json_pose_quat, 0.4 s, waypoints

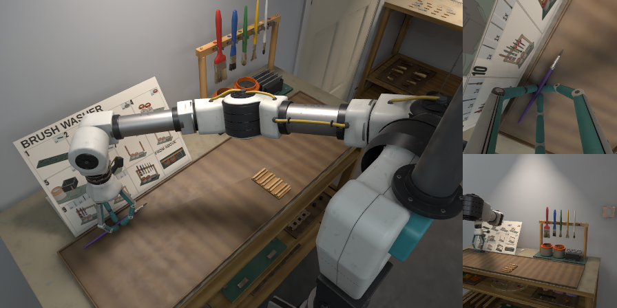R 562 231 19, 0 0 -100, -100 0 0, 11, tips 0 -13 200, 9 7 199, -10 6 199. Base. Camera -30 387 851, 49 -50 -72, -70 -71 2
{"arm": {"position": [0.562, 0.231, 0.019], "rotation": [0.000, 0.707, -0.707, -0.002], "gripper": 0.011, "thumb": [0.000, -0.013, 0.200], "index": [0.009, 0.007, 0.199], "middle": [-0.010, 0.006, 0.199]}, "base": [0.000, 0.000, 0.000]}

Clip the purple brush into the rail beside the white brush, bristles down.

{"arm": {"position": [0.559, 0.230, 0.031], "gripper": 0.000, "thumb": [0.000, -0.011, 0.199], "index": [0.008, 0.004, 0.198], "middle": [-0.008, 0.005, 0.198]}}
